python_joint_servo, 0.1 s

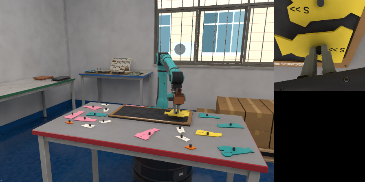R joints -21 -10 115 -1 66 4, 547 185 58, 17 5 -99, -30 95 0, 10. Base. Camera 1852 340 477, -93 -31 -21, -31 95 0
arm.servo_j([-0.369, -0.180, 2.003, -0.017, 1.144, 0.069])
arm.gripper.move(0.010)
base.move(0.000, 0.000, 0.000)

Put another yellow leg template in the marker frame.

arm.servo_j([-0.413, -0.180, 2.013, -0.018, 1.136, 0.116])
arm.gripper.move(0.000)
